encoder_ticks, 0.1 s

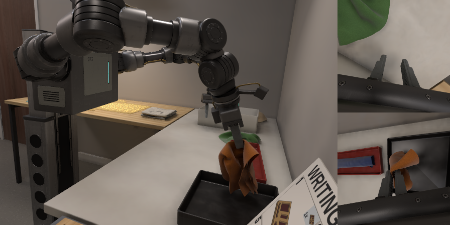R joints 108 30 -111 73 -58 14 136, 709 -246 960, 34 24 -91, 9 -97 -22, 7. L joints 107 39 -120 79 -74 17 56, 589 393 881, -1 0 -100, -95 -31 1, 34. Torso joints 654. Base. Camera 661 -857 1161, -24 95 -22, 97 25 5
3276,2388,780,2877,1392,2209,3590,7,3270,2491,679,2943,1207,2244,2689,34,654,0,0,2048

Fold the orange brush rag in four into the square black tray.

3281,2433,785,2910,1382,2194,3594,5,3270,2494,679,2946,1206,2243,2691,34,654,0,0,2072
